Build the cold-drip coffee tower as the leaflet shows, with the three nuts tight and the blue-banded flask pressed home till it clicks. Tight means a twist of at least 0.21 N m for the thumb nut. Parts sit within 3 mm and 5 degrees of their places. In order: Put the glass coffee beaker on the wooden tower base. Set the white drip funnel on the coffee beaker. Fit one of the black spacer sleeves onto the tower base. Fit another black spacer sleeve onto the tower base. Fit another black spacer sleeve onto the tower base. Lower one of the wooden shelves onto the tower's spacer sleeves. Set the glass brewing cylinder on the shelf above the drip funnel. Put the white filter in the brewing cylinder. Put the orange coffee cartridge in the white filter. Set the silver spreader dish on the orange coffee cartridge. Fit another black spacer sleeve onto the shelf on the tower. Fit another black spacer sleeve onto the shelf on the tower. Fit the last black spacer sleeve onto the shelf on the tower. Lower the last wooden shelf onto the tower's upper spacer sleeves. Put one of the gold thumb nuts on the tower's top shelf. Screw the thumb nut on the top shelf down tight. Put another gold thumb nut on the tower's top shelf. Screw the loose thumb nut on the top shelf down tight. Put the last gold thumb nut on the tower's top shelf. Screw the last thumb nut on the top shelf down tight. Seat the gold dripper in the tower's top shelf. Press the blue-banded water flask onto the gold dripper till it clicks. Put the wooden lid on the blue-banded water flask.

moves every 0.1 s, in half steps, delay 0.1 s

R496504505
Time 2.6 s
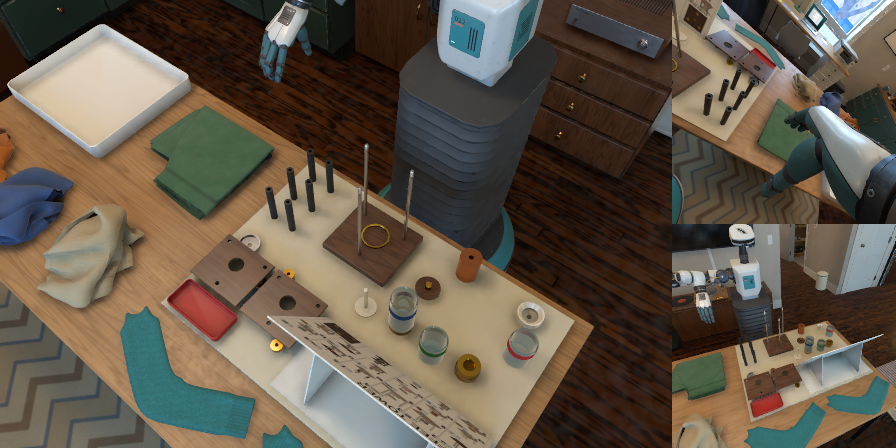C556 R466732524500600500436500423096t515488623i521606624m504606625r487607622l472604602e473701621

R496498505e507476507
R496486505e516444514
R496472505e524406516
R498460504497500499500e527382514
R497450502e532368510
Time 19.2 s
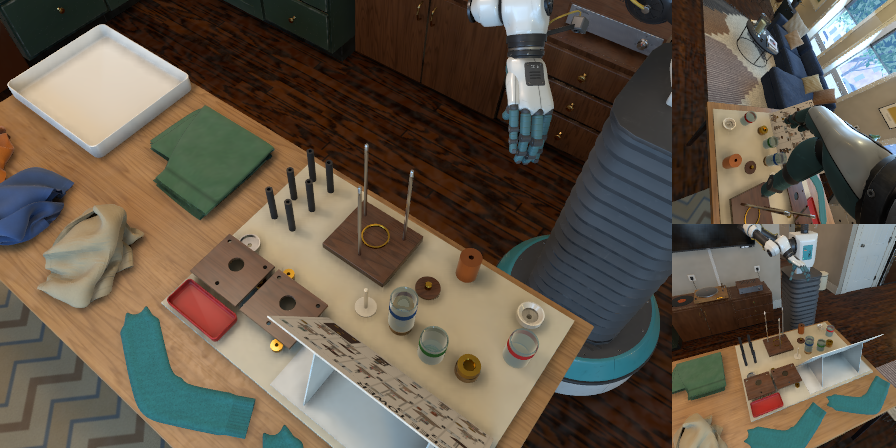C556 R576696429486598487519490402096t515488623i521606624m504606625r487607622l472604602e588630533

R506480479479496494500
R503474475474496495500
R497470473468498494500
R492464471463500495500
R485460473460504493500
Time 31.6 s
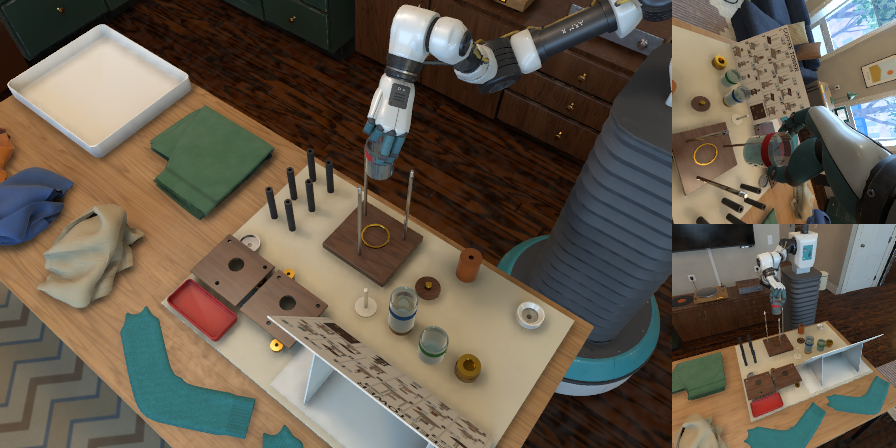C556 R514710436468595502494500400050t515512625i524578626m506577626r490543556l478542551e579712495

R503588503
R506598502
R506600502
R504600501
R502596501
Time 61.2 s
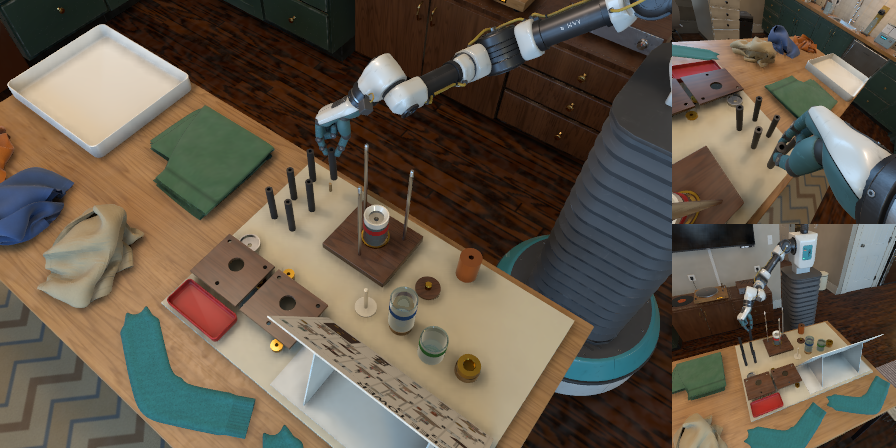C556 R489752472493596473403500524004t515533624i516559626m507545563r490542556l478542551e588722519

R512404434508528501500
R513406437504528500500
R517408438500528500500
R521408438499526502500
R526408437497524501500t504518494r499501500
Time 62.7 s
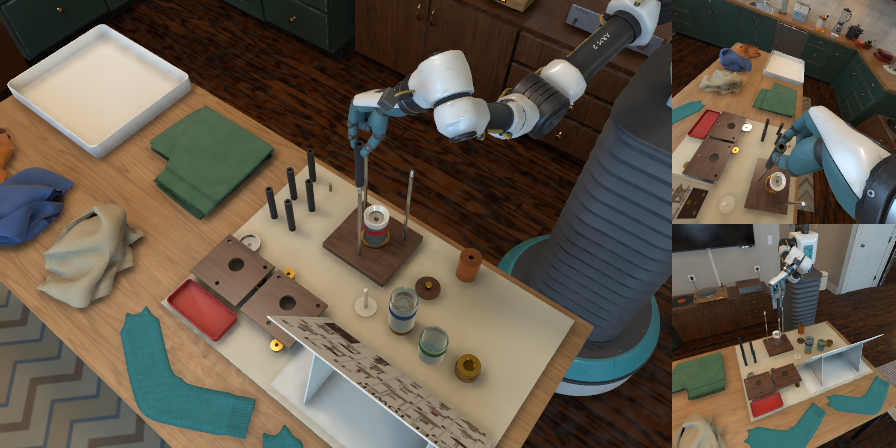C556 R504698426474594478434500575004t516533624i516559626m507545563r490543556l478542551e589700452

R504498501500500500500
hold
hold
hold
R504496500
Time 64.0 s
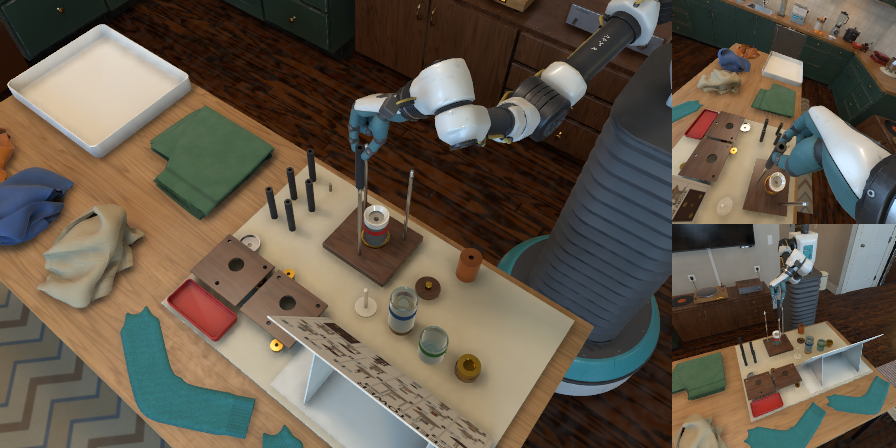C556 R504700426473594480434497575004t516533624i516559626m507545563r490543556l478542551e590701451

R504506501
R504508501
R504508500
R504506500
hold
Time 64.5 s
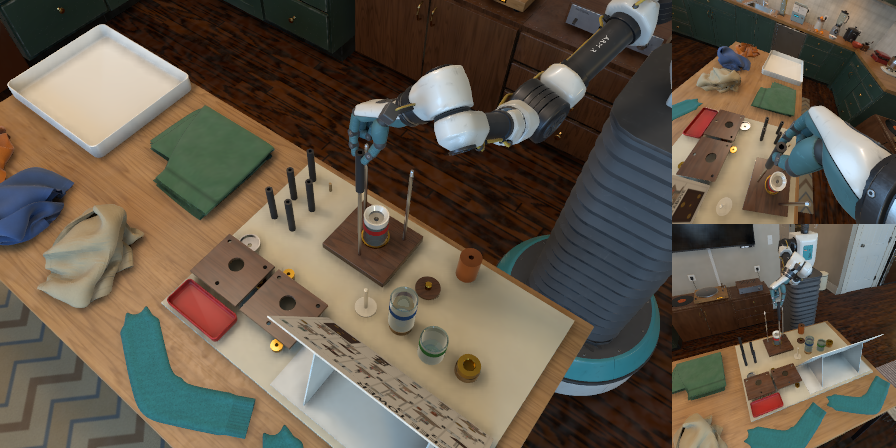C556 R504703427473594480434498575004t516533624i516559626m507545563r490543556l478542551e591704452

hold
R504498501
R504518501
R502542501
R504564500
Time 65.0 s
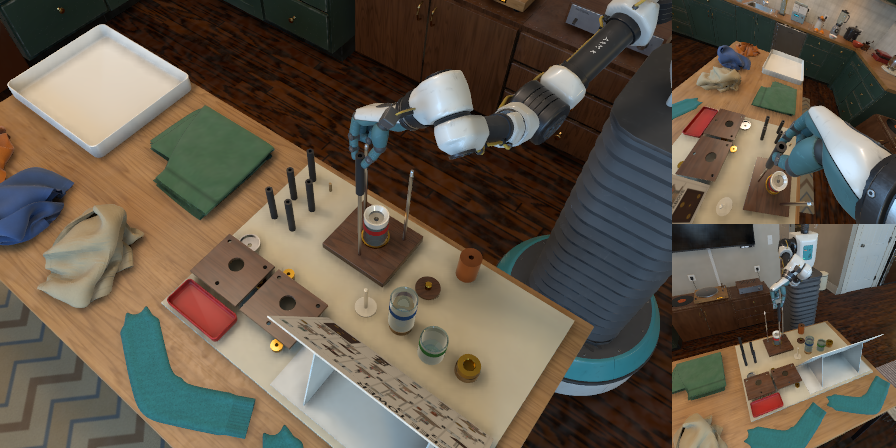C556 R504706426473594480434497576004t517533624i516558626m507545563r490543556l478542551e591705452

R504582500t500517494
R503582499
R503578499
R504576501
R504578501
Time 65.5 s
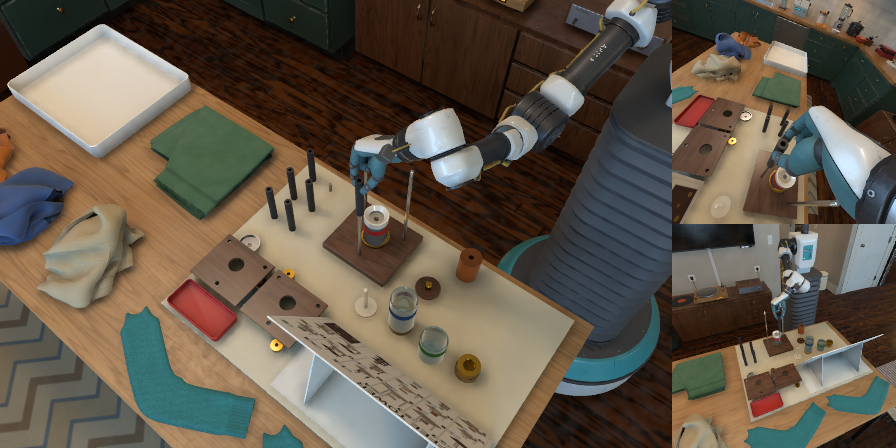C556 R504728426473594480434498575002t517534624i516557625m507545563r490543556l478542551e595716457

R504580501
R502578501
R504576501
R504574501
R506574502
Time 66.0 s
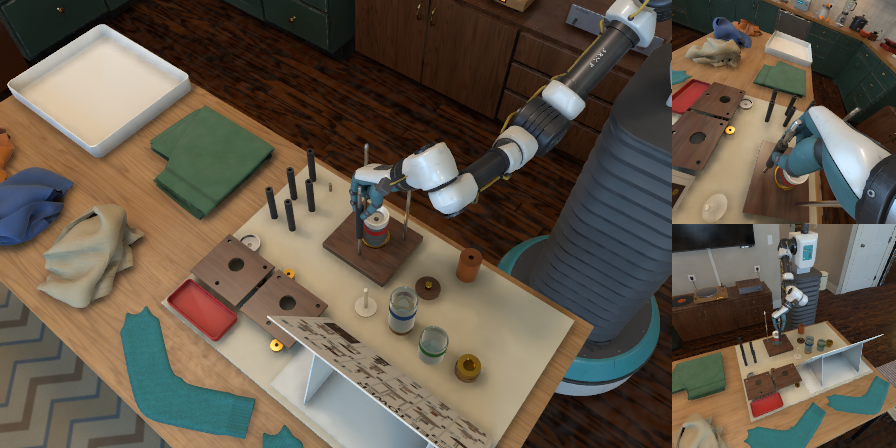C556 R504750427474594480434498575003t517533624i516557625m507545563r490543556l478542551e599723460

R506570500
R504556500
R504538500t500513496i502487495
R504516500t500504499i501495499
R504502500t500499500i500501500
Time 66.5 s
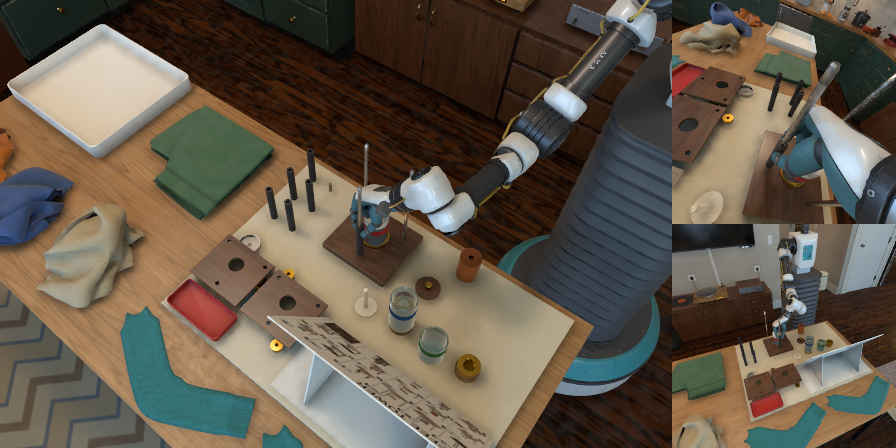C556 R505765427473594480434497575004t517533624i516559626m507545563r490543556l478542551e602727462

Rt500497500i500502500
Rt500495500i499504499
Rt499491500i499509499m500498503r500498503l500499504
Rt499495500i499509499m500499504r501497504l500499503
Ri500505500m500499508r500498507l501498506
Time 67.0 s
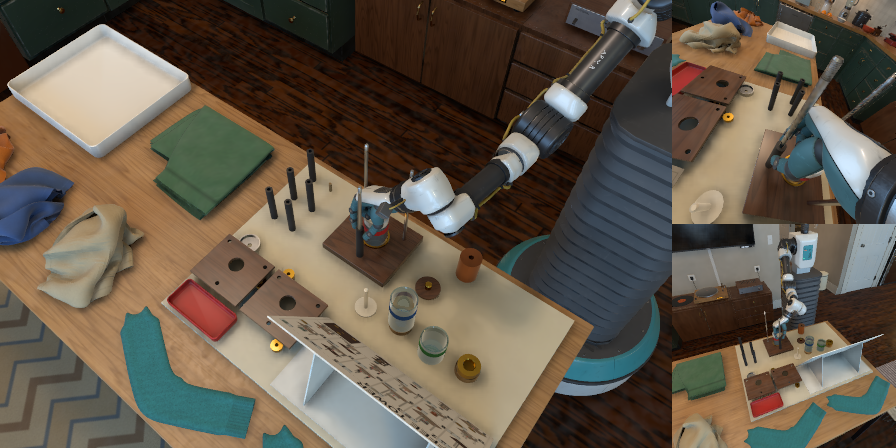C556 R505765426473594480434498575015t516525624i515566625m507544564r490542558l478541553e602727462

Rm500499507l501500503
Rm500500506r500500504l500500503
Rt499500500m500500503l500500502
Rm500500502r500500502
Rm499500502r500500502
Rl501500501
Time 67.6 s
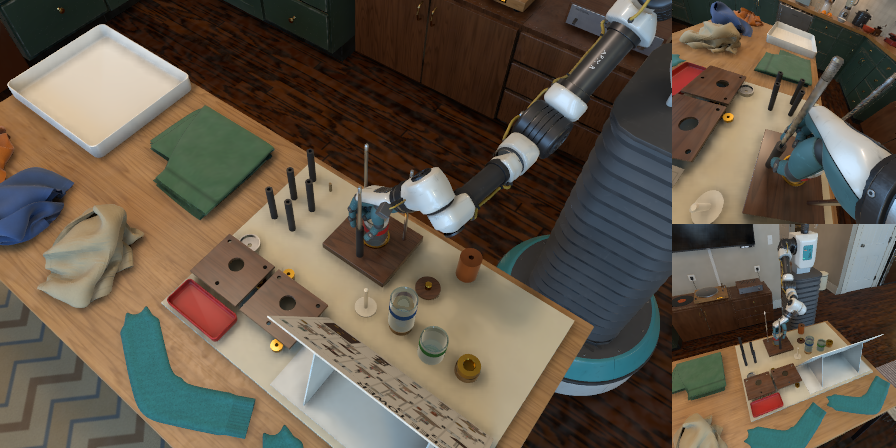C556 R505765426473594480434498575017t515524624i515569625m507543574r490540565l478540558e602727462

hold
Rl500499501
R501496503
hold
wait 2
R502466501l501500500
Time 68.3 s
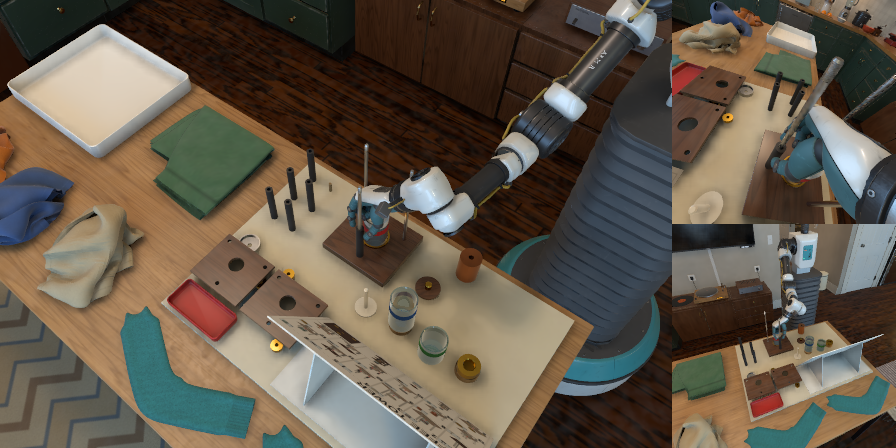C556 R504765427473594480434498575017t515524624i516569625m506543574r490540566l478539560e601727462

R502436501
R502418501
R504418501
R502416501
R504418500
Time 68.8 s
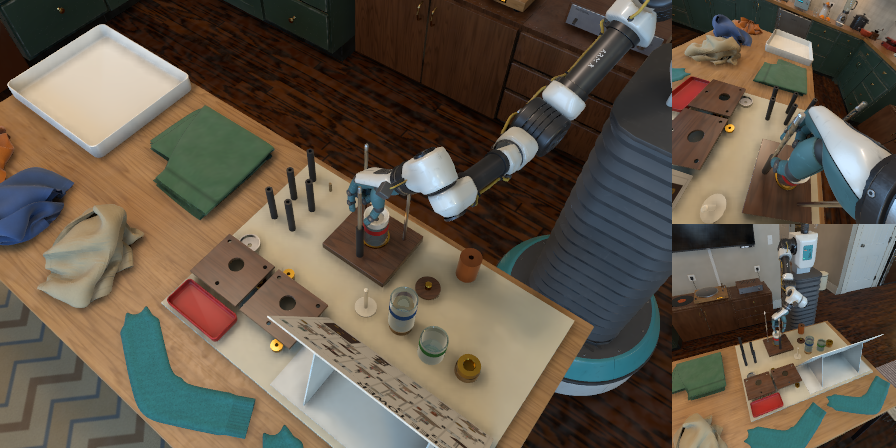C556 R504749427473594480434498575017t515524624i516569625m506543574r490540566l479539560e600725461

R504418500
R503418499
R503420499
R504424501
R498436510500498500500
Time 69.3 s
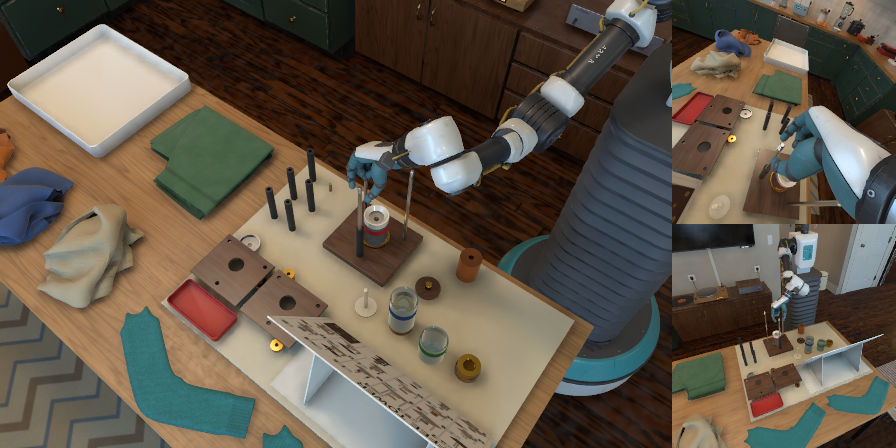C556 R505729426473594480434498575017t515524624i516569625m506543574r490540566l479539560e596718458

R488454521499496502500t500499500i499501500
R470476546496494505500
R452494565493488508500t500498500i500502500
R443518577489482511500
R443538577488478515500t500497500i500502500
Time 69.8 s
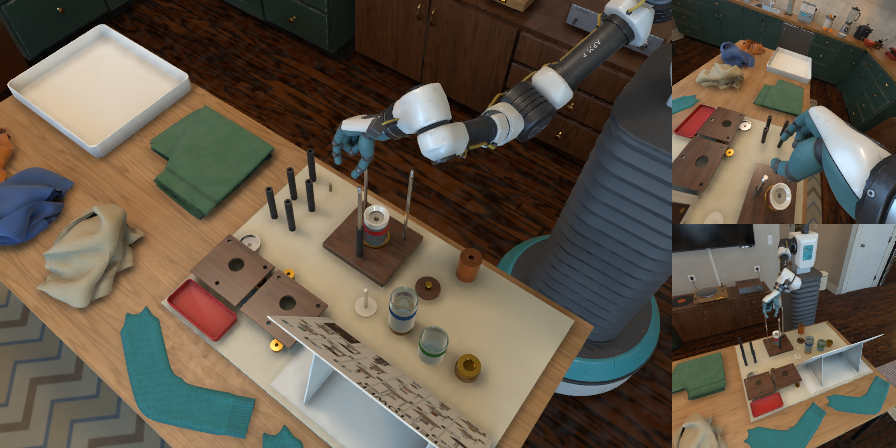C556 R496722437471592475429497571019t515523624i515571625m506543574r490540566l479539560e590716464

R447556572487478517500t500498500
R450568564487480517500t500498500i499502500
R455578556484486513500
R461586554483492511500i500501500
R468592550481498510500
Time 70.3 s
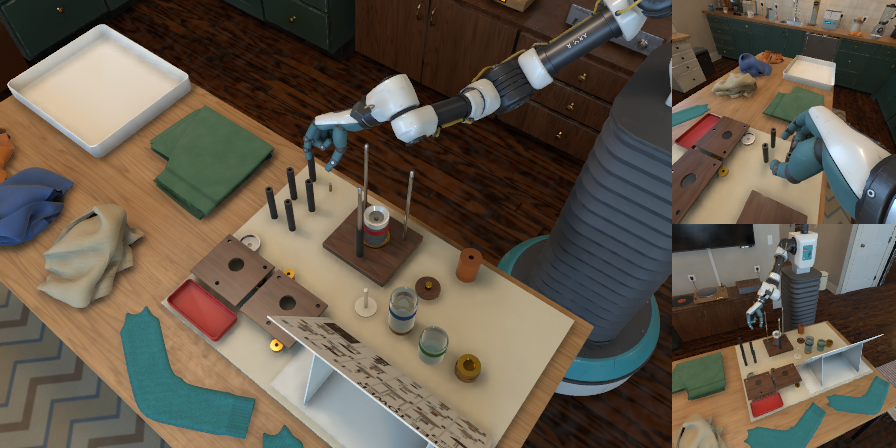C556 R482739454466584459419496559022t515521624i515573625m506543574r490540566l479539560e588725492

R474594546482504508500
R483586540485508505500
R491570531489510502500
R498540516
R502512505
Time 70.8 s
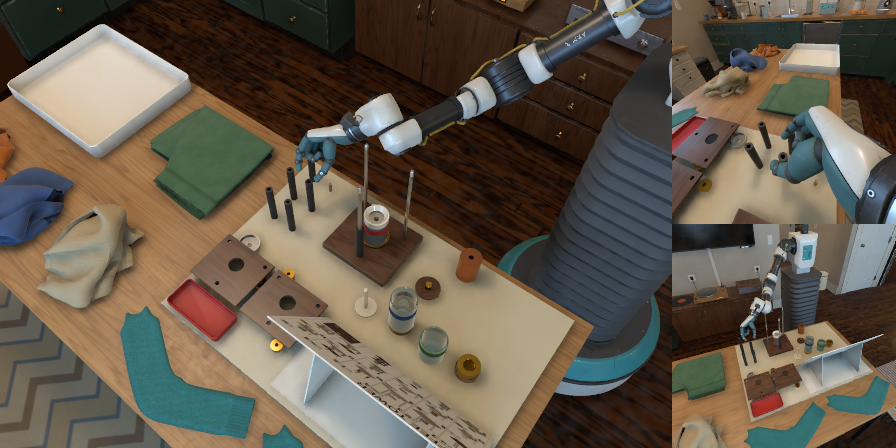C556 R475761464460577450422500562023t515520624i515573625m506543574r490540566l479539560e590728501

hold
hold
R502516501
R502534501
R503542499
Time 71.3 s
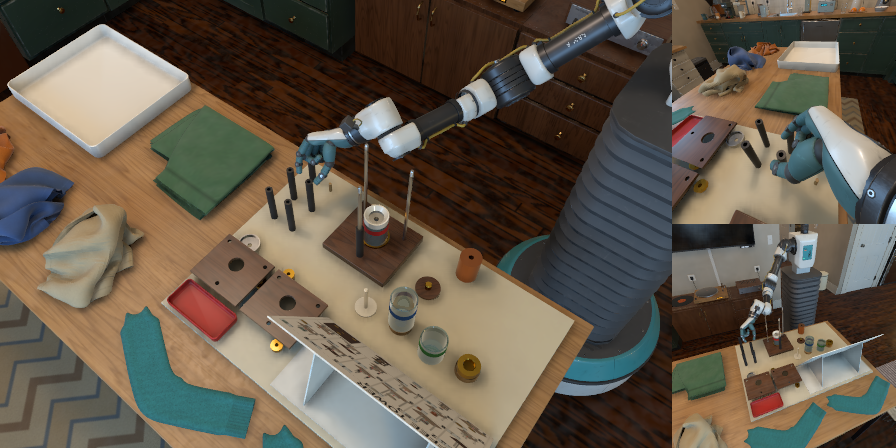C556 R475765464460577450422500563023t515520624i515573625m506543574r490540566l479539560e591729500

R503534499
R504520500
R504504501
hold
Rt500505500i499495500
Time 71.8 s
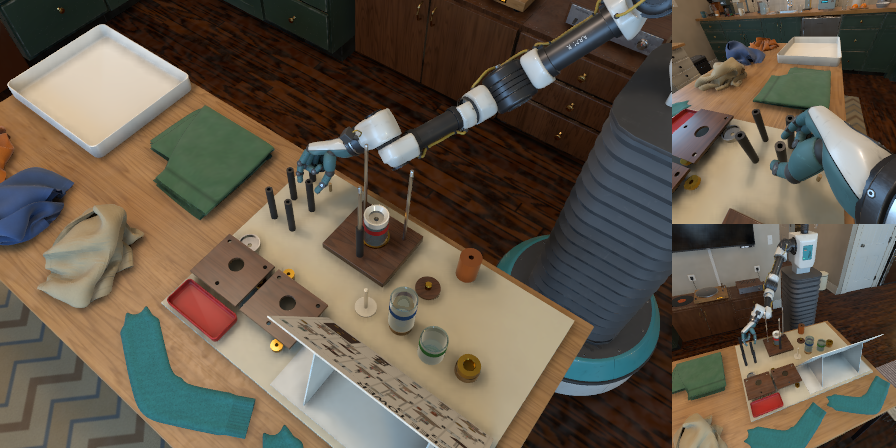C556 R475771464460577450422500563023t515520624i515573625m506543574r490540566l479539560e591729497

hold
Rt500505500i500495500
Rt500504500i500495500
Rt500504500i500495500
Rt500504500i500495500
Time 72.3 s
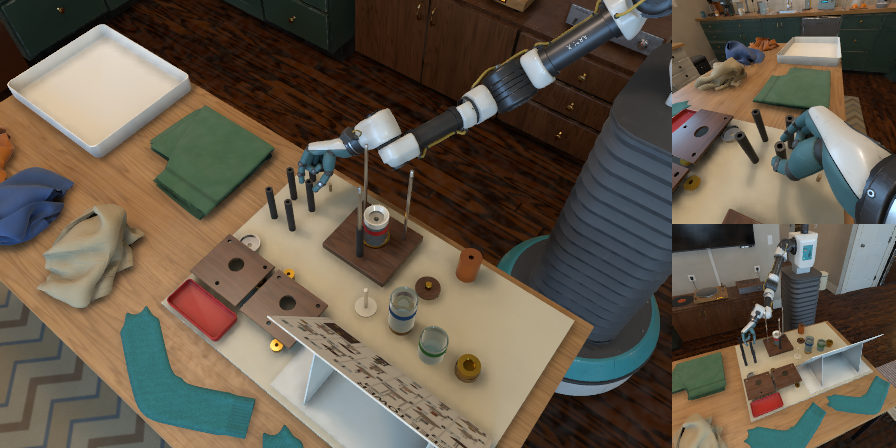C556 R475771464460577450422500563014t515527624i515567626m506543574r490540566l479539560e591729497

Rt500504500i500494500
Rt500504500i501494500
Rt500504500i501494500
Rt500500499i500497500
Rt501506498i501493498m500500499r500500499l500500499
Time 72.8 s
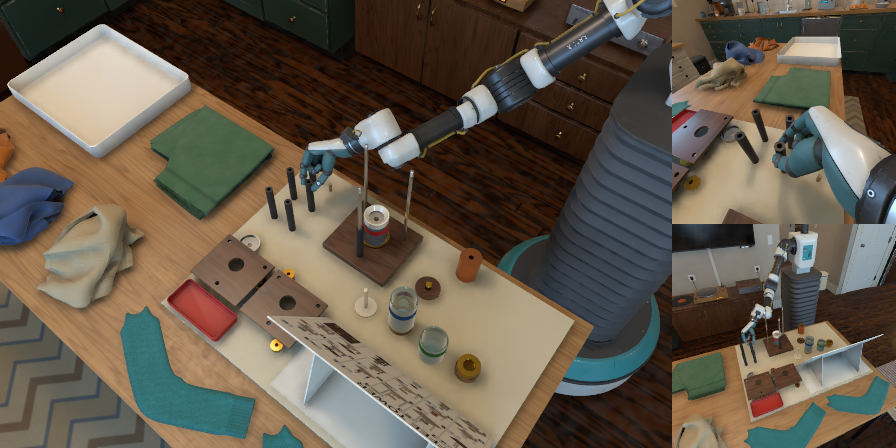C556 R475771464460577450422500563006t515531625i516561626m506543574r490540566l479539560e591729497

Rt501513496i502487495m501500497r500500497l500500498
Rt502518494i503484493l501500497
Ri502485494m500500497r500500497
Rt502518495m500500497r500500497l501501497
Rt501514496i502487496m500500497r500500497
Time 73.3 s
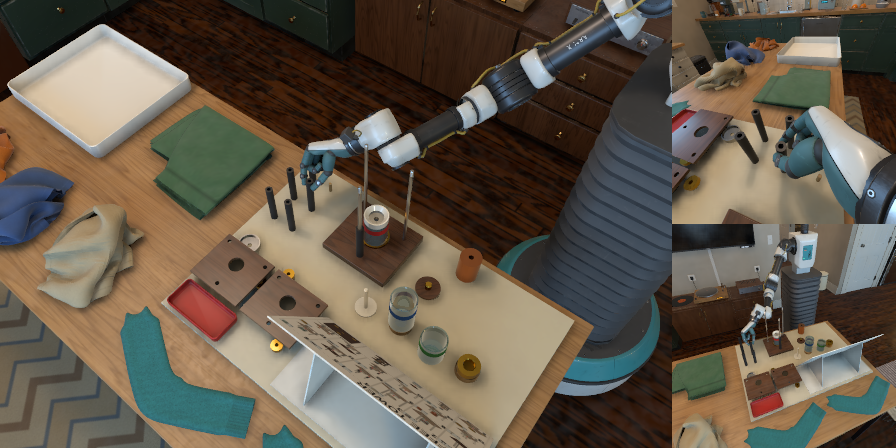C556 R475771464460577450422500563004t515532624i516558625m506543571r490540563l479539557e591729497

Rt500509498i501492498m500500497r500500497l500500498
Rt500506498i501493498m500500497r500500497l500500498
Rm500500497l500500498
R504490501m500500497r500501498l500501498
R504464501t501507499i501493498m500500497
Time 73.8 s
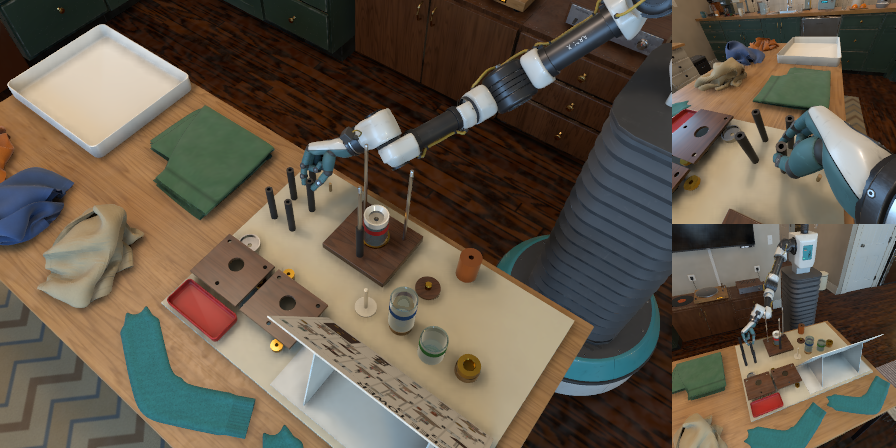C556 R475771464460577450422500563005t515532624i516559625m507544567r490540559l479540553e591729497

R504434500499500502500
R513412494497496503500t502508498m500501498r499501499l500501499
R525404490497492503500
R536396484497488503500i501492498r500501499
R547396477496486500500t501510497i502490496r500501499
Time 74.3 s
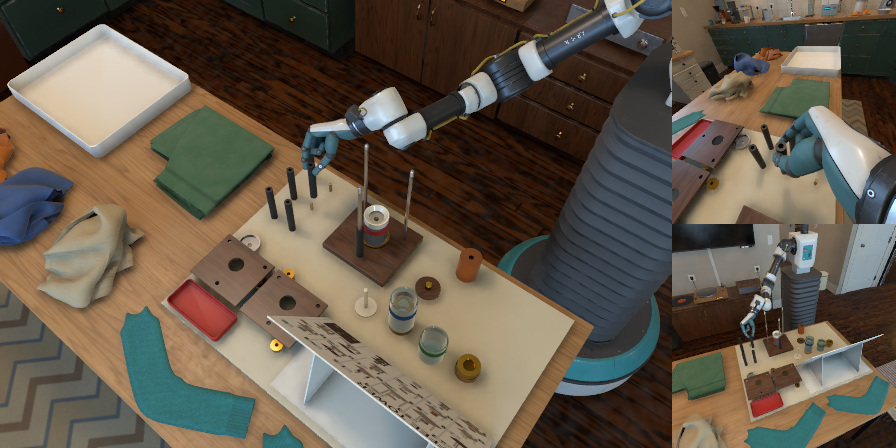C556 R478752463460575448420499560005t516532624i516560626m507545563r490541557l478541552e591729505

R554404471496484499500t501511497i502488496
R555406467498482499500t501513496i502487495r500501499
R557408462499480497500t501515496i502486495
R560410461500480496500t502516495i503484494
R561410463500480494500
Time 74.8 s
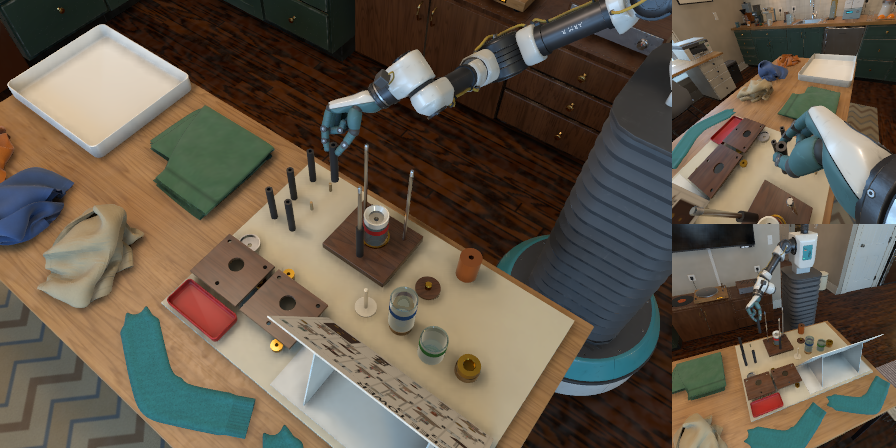C556 R492728454469574441412501548004t515533624i516559625m507545563r490543556l478541551e590725516

R564410466502478494500
R570410467504478495500
R577412467505478498500
R582420465504478500500
R585430462502478501500
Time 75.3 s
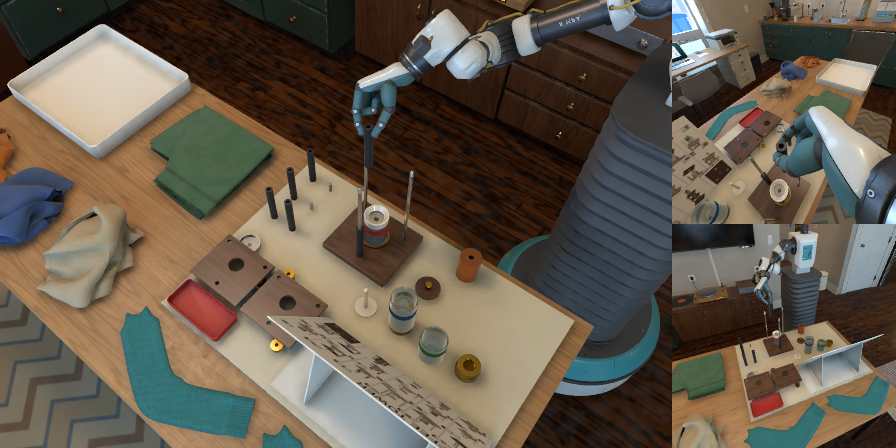C556 R511706445482577439405503531003t515533624i517559625m507545563r490543556l478541551e585718518

R588444460501478503500
R584460465499482504500
R559488475499488504500
R532508484
R512510492t502513496i501487495m500500499l500501499
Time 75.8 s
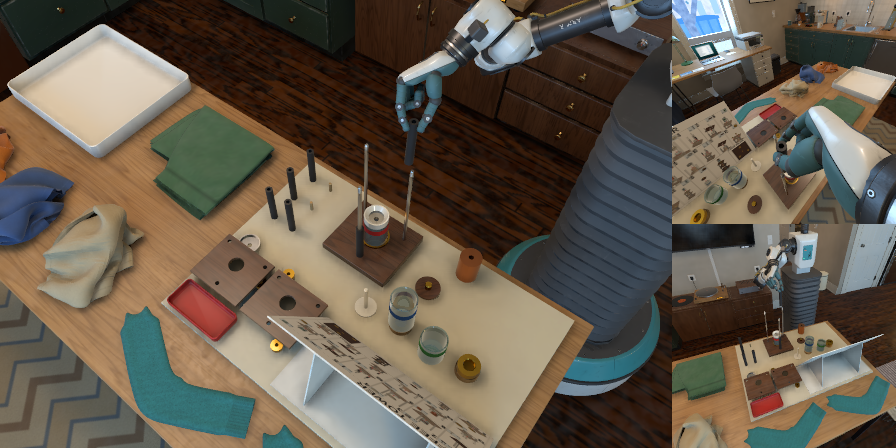C556 R530697438489577437401500516003t515533624i517559625m507545563r490543556l478541551e585718515

R504502495498498499500t502508498i500492497
Rt502506498i500494498
R503496499l500500501
Rm500500501
Rt500506498
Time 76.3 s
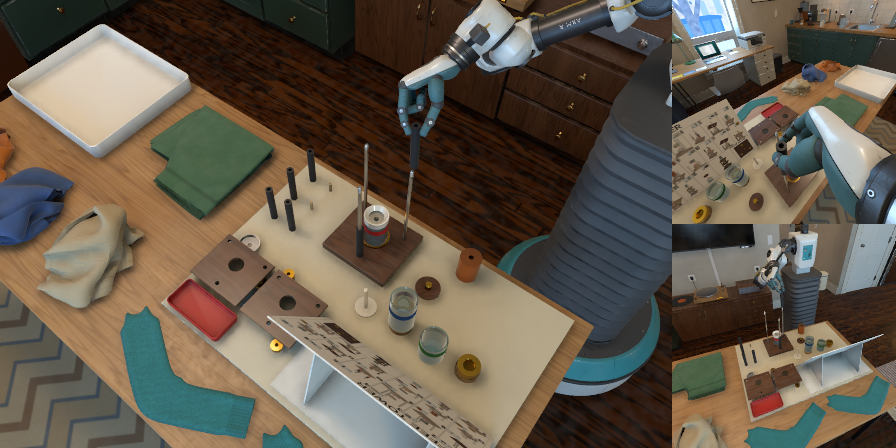C556 R530699437490576436401500515005t517532624i516559625m507545562r490543556l478542551e586719516

hold
hold
R501496496
R502498494
hold
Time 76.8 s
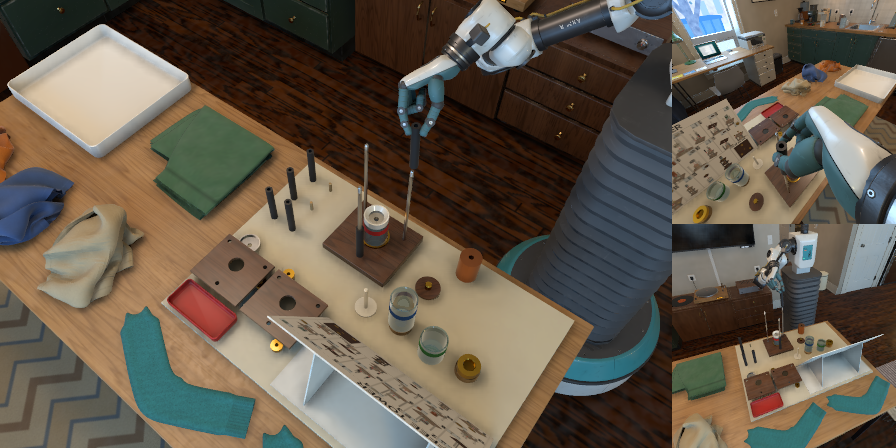C556 R530699437490576436401500515005t516532624i516559625m507545563r490543556l478542551e586719516

R503496497
hold
hold
R503498497501500503500
R505502493504500506500
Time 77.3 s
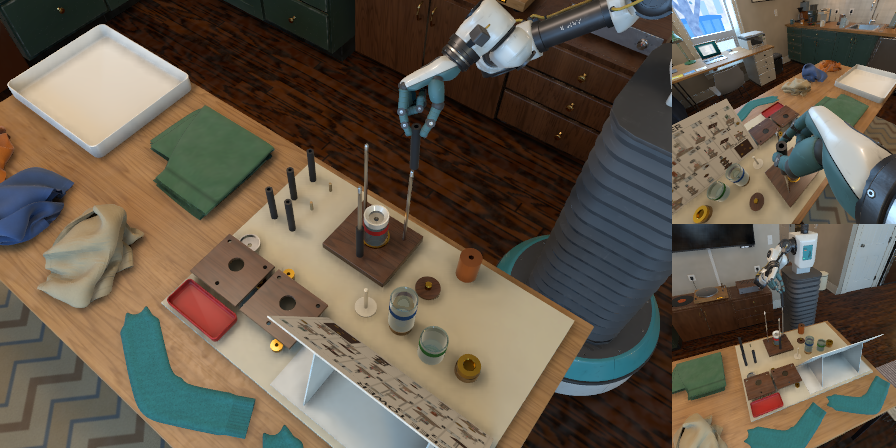C556 R530699437490576436401500516005t516532624i516559625m507545563r490543556l478542551e586720515

R505506491505500508500
R505508493
R505510498
R504510501
R504508501
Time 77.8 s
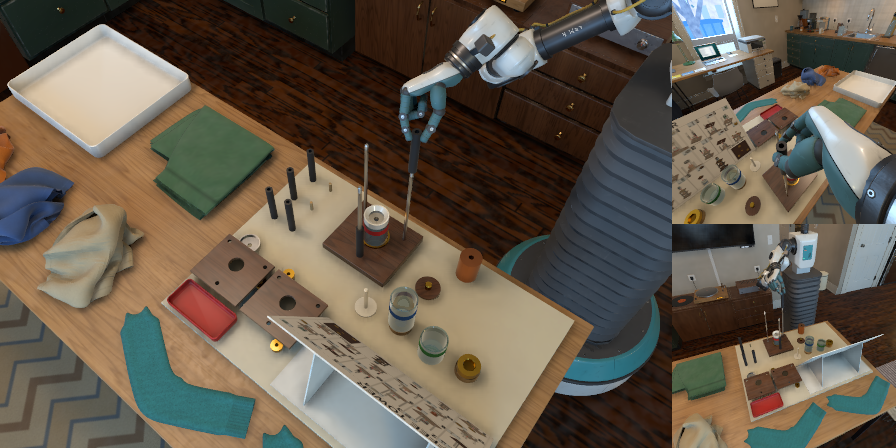C556 R531702436487577438401496516005t516532624i516559625m507545563r490543556l478542551e588724511

R503508499
R503506497
R503504497
hold
hold
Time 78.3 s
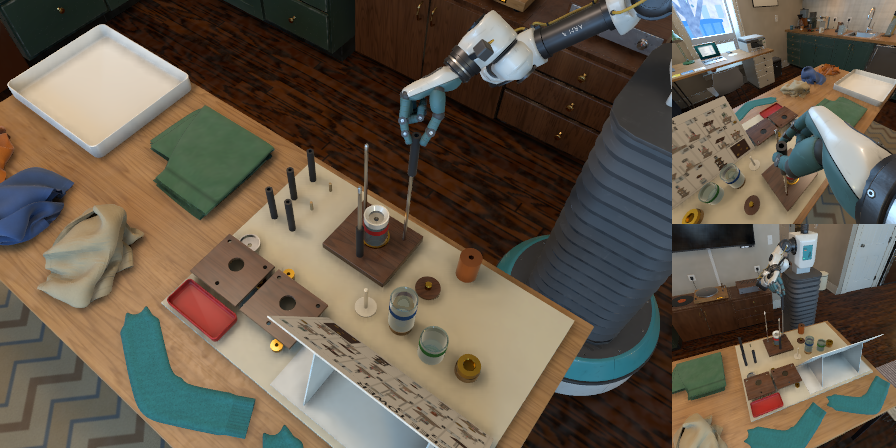C556 R531704436487577438401496515005t516532624i516559625m507545563r490543556l478542551e589725513

hold
R503520499
R501546496
R501566496
R503574497
R503578497
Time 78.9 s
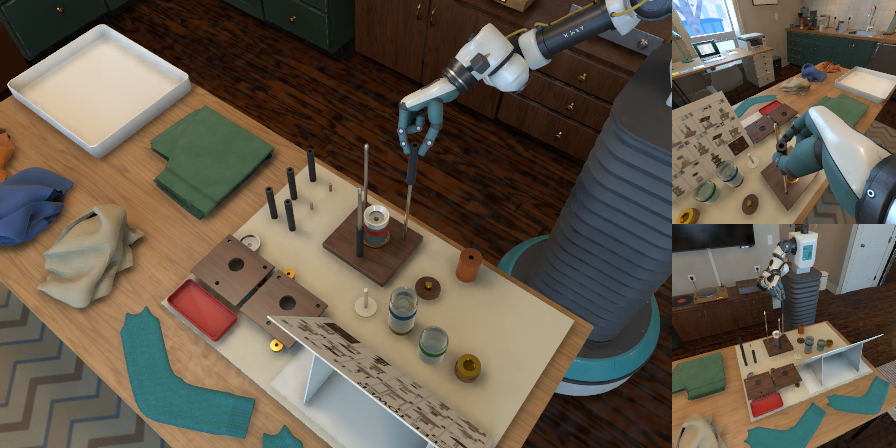C556 R530713436487577438401496515005t516532624i516559625m507545563r490543556l478542551e593729516

R503576497t499506499i501493498
R503578499
R501578498
R501578498
R501580498
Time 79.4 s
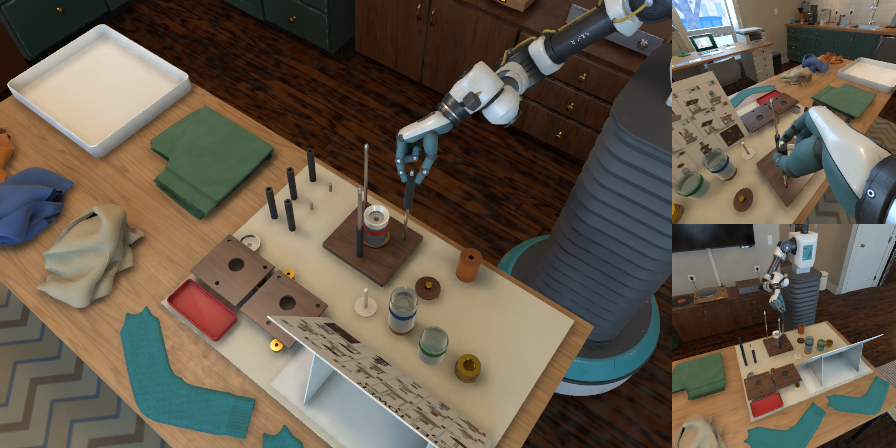C556 R530734436487577438401496515005t515532624i516559625m507545563r490543556l478542551e604737519

R502582501t501507498i501493498
R502580501
R502578501
R502574501
R504558500
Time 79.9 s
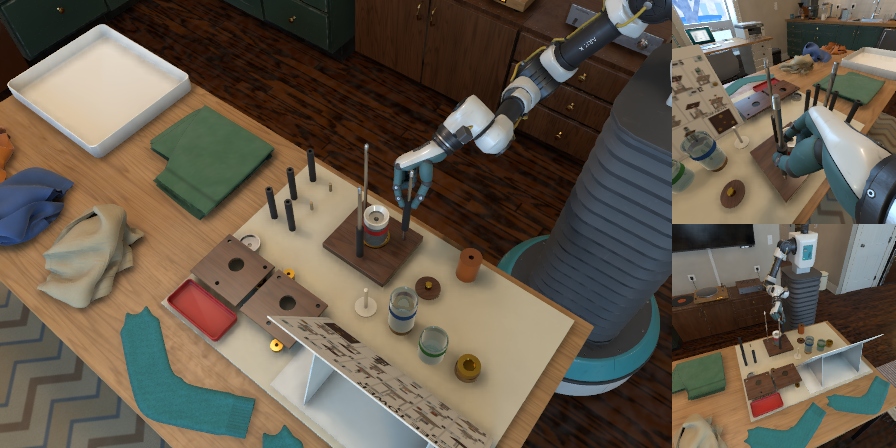C556 R530756436487577438401496515004t515532624i516559625m507545563r490543556l478542551e615744518

R504540500t500505499i501495499
R504518500t500502500i500498500
Rt500499500i500501500
Rt500496500i499503500
Rt500494500i500505500
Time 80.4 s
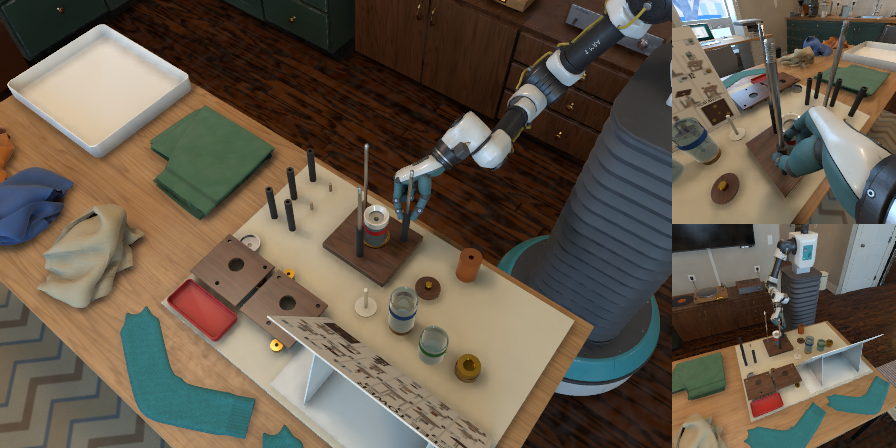C556 R531766436487577438401495515005t515532624i516560626m507545563r490543556l478542551e619746517

Rt500493500i500509499m500500502r500500503l501498503
Rt500496500m500499507r500499504l500499503
Ri500504500m500500505r500497505l501498505
Rm499500506r500498506l500500503
Rm499500505l500500503
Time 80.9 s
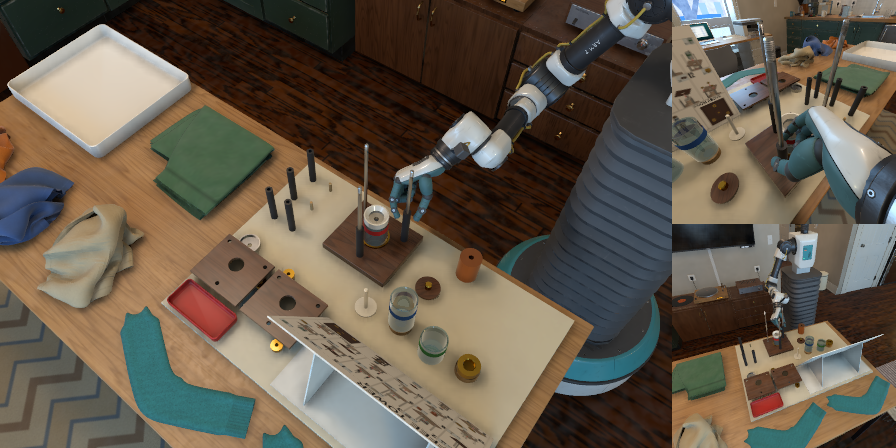C556 R531766436487577438401496516016t515525624i516569625m507544569r490541560l478540555e619746517

Rm500499504r500501503l500500502
Rm500500502r500500502
Ri499500500m500500501
R501494498m500500501l501500501
R500472500r500500501
R500452504t500499500l500499501
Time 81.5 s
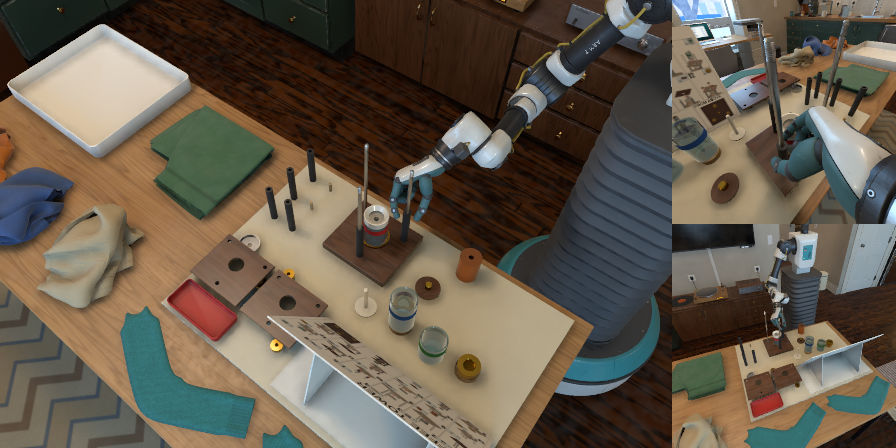C556 R531766436487577438401496516016t515525624i515569626m506543574r490540565l478540558e619746517

R499460519506504500500l500499501
R496480539511508500500t500498500i500501500
R486492561517512500500
R473496577522516500500t500498500i500502500
R453496579520522499500
